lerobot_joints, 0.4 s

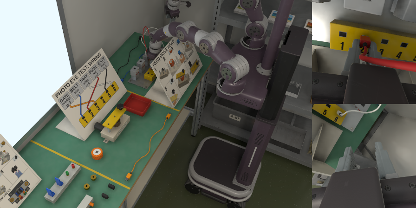R joints -5 25 27 74 -23 44 -27, 561 -209 287, 22 -25 -94, 69 -64 33, 40. L joints -22 71 13 47 -2 44 23, 576 -17 70, 8 0 -100, -2 -100 0, 17. Torso joints 810. Base. Camera -137 1421 1456, 29 -61 -73, -90 -44 1
{"right_j1.pos": -4.6, "right_j2.pos": 24.6, "right_j3.pos": 27.0, "right_j4.pos": 74.4, "right_j5.pos": -22.5, "right_j6.pos": 44.2, "right_j7.pos": -27.0, "right_grip.pos": 43, "left_j1.pos": -22.4, "left_j2.pos": 71.0, "left_j3.pos": 13.2, "left_j4.pos": 47.4, "left_j5.pos": -2.2, "left_j6.pos": 44.0, "left_j7.pos": 23.0, "left_grip.pos": 18, "t1.pos": 810.2, "forward.pos": 0.0, "left.pos": 0.0, "turn_left.pos": 0.0}

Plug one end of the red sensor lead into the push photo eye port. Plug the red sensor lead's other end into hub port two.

{"right_j1.pos": -4.6, "right_j2.pos": 25.0, "right_j3.pos": 26.8, "right_j4.pos": 74.0, "right_j5.pos": -22.4, "right_j6.pos": 44.4, "right_j7.pos": -27.2, "right_grip.pos": 43, "left_j1.pos": -23.1, "left_j2.pos": 68.2, "left_j3.pos": 17.2, "left_j4.pos": 51.3, "left_j5.pos": -4.9, "left_j6.pos": 36.0, "left_j7.pos": 25.9, "left_grip.pos": 0, "t1.pos": 809.8, "forward.pos": 0.0, "left.pos": 0.0, "turn_left.pos": 0.0}
